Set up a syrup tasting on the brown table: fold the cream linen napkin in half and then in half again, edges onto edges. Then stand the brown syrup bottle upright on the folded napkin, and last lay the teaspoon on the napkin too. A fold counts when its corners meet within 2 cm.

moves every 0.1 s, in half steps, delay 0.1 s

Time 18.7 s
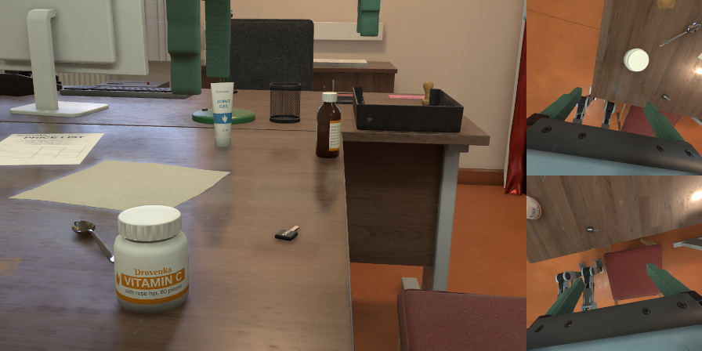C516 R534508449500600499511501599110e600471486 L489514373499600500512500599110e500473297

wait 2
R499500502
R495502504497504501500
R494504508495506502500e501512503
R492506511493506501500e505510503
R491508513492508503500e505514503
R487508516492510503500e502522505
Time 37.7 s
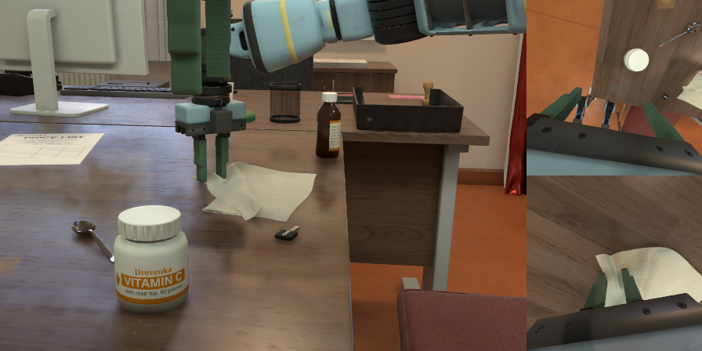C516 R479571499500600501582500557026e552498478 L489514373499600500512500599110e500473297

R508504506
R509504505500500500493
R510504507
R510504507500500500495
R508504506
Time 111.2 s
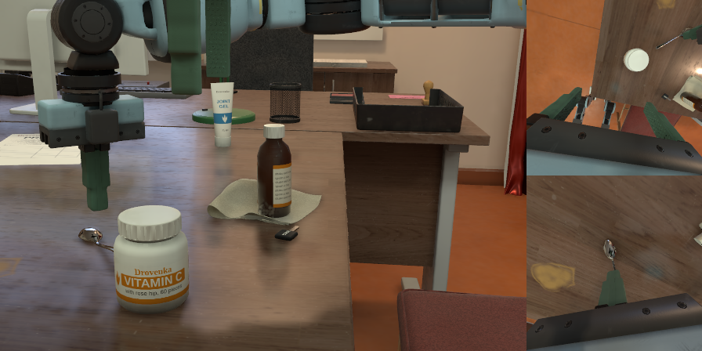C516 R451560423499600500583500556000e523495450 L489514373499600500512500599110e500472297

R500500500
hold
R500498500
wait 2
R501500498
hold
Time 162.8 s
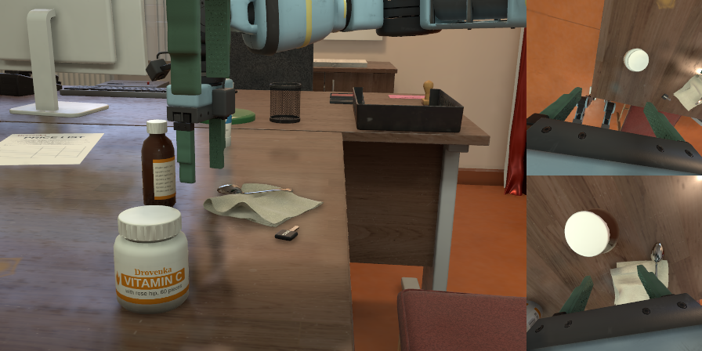C516 R479558458500600500536500593079e554497479 L489514373499600500512500599110e500472297

hold
hold
R526514498500508500460
R547526495500516500460
R545532496500516500460
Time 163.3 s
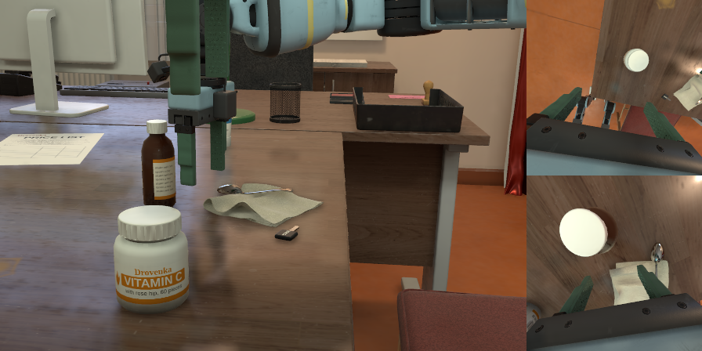C516 R482560458500600500539500592072e554497479 L489514373499600500512500599110e500472297

R526536498500510500460
R510536498500504500466
R500530500
R494518503
R490510506
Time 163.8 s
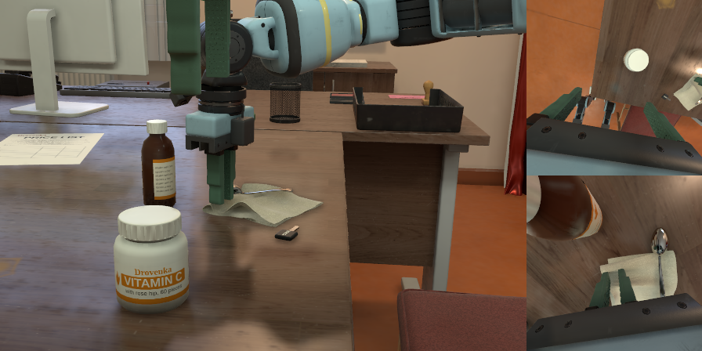C516 R486568458499600501545500589016e559500481 L489514373499600500512500599110e500472297

R486506509
R486504506
R491504504
R496502503
R497490501
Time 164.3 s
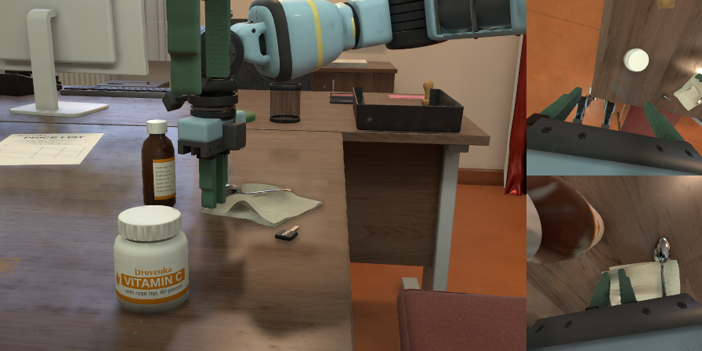C516 R483570459499600500545500589016e557501480 L489514373499600500512500599110e500472297

R496474500500498500533
R490464497500494500500
R484462496500490500540
R478462495500488500540e480482492
R478464495500488500500
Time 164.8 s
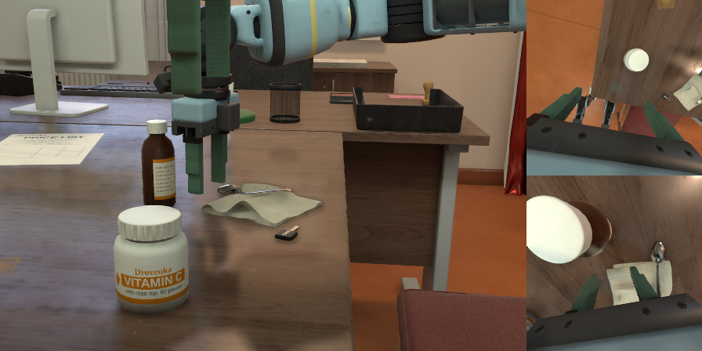C516 R481562459499600500540500592062e555499480 L489514373499600500512500599110e500472297

R486476497500492500500
hold
R500500500
hold
R503502499500496500491
R511504497500484500500
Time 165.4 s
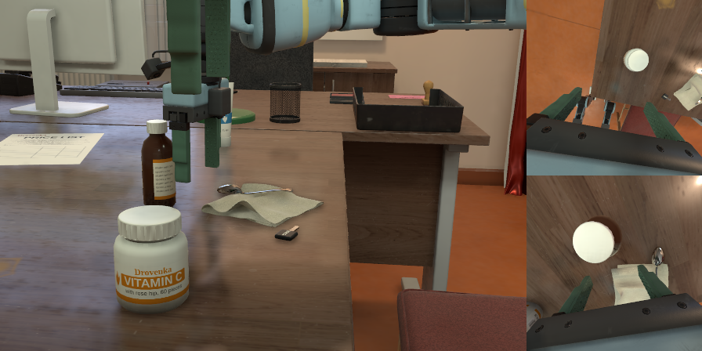C516 R478558458499600500535500593080e553497479 L489514373499600500512500599110e500472297

R520504492502472501490
R523504490503466499500
R523506490503464499492
R523506490502464501500
R524504492502466501491
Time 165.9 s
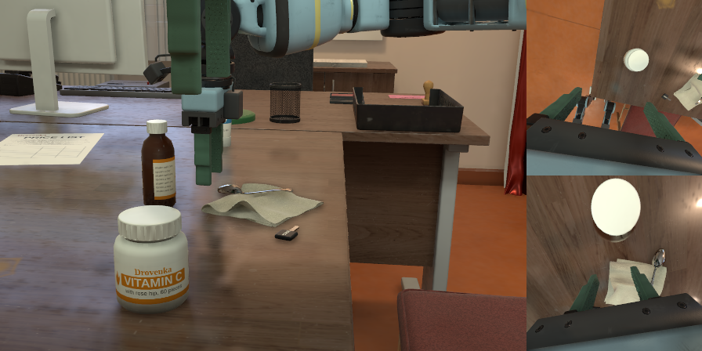C516 R483559456499600502511498599056e556497480 L489514373499600500512500599110e500472297

R525504491502464501500
R524506488503464499492
R523508490503464499500e517496507
R523508490502464501492e517494507
R523506490502466501500
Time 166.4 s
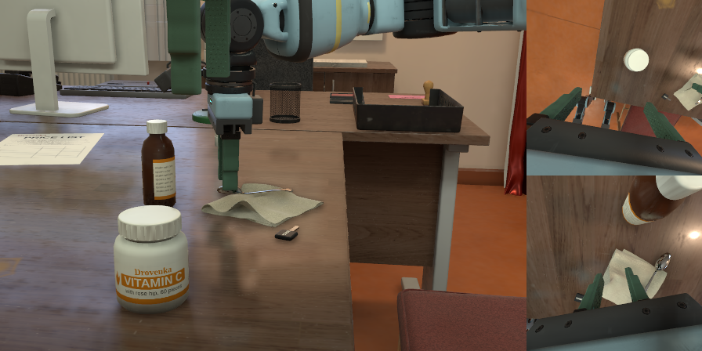C516 R490561453498600503477496597039e561497483 L489514373499600500512500599110e500472297

R523504490503466499491
R523504490503464499500
R523506490502464501492
R523506490502464501500
R523506490502464501494
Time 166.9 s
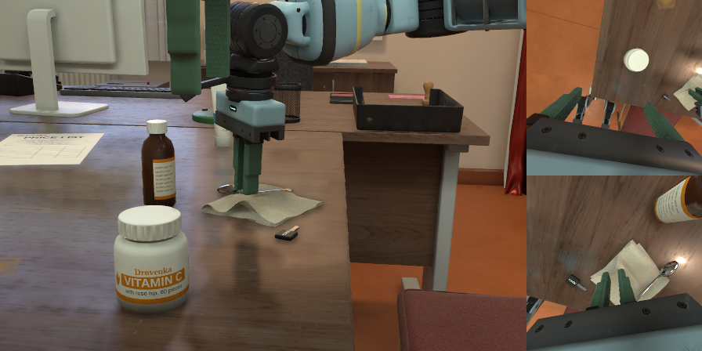C516 R496562451496600504446494584014e566497484 L489514373499600500512500599110e500472297

R523506490503464499500
R523506490503466499495
R520512492502472501500
R514520494500478500500
R506528497500486500500
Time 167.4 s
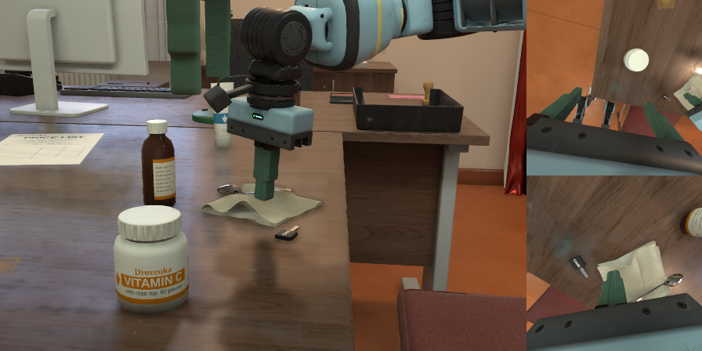C516 R502564448494600504422492563000e571498486 L489514373499600500512500599110e500472297

R500532500
R496528503
R496522503500500500514
R493512505e492496498
R489508508500500500527
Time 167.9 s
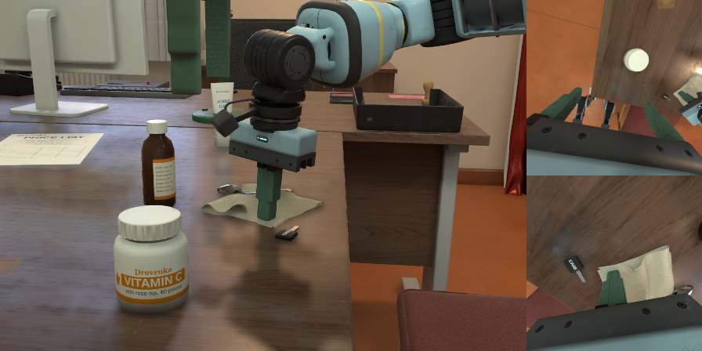C516 R503571448493600504419492557003e570500486 L489514373499600500512500599110e500472297

R488508510
R491510509499502497518
R487508511
R487510511500500500517
R485508512
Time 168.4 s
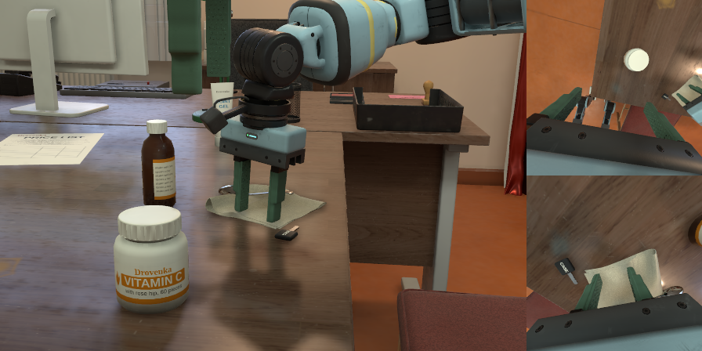C516 R499571450495600504419494558046e568499485 L489514373499600500512500599110e500472297

R488508510502500501518
R485508512
R487508511
R491508509502500501497
R495506506
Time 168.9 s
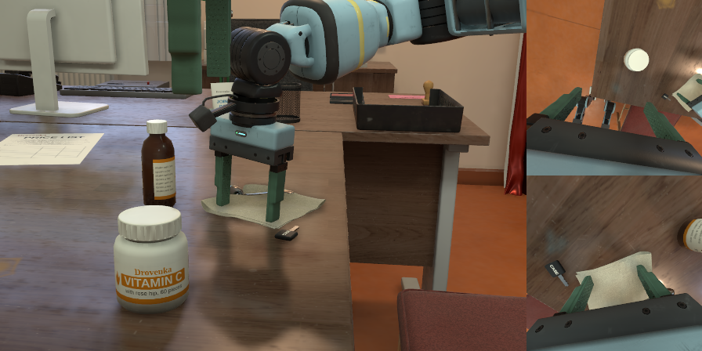C516 R496570453495600504418494558078e566499484 L489514373499600500512500599110e500472297

R498492504
R498476504501504503503
R503460508499514502500
R503452515498526499500
R490460528497532496500
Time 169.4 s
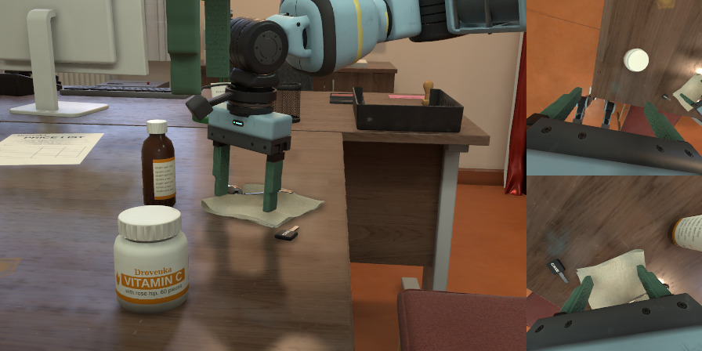C516 R495566454495600504421494561078e567498485 L489514373499600500512500599110e500472297

R473470540496534495500
R456482549495530497500
R445490557496528498503
R441498557497528496500e454496480
R445500555497526496500e455494479
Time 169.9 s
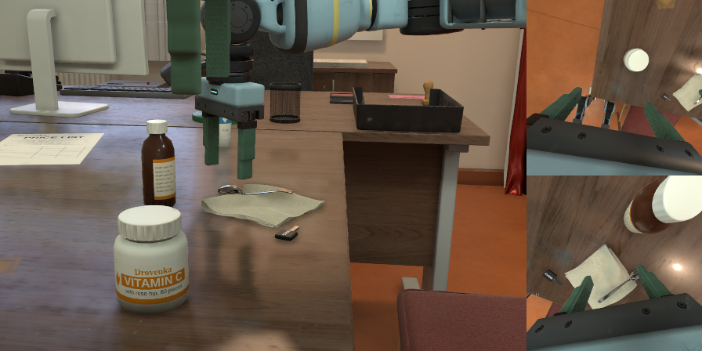C516 R487558466498600501442498582078e562497483 L489514373499600500512500599110e500472297

R465498533498516499500
hold
hold
R502500501
hold
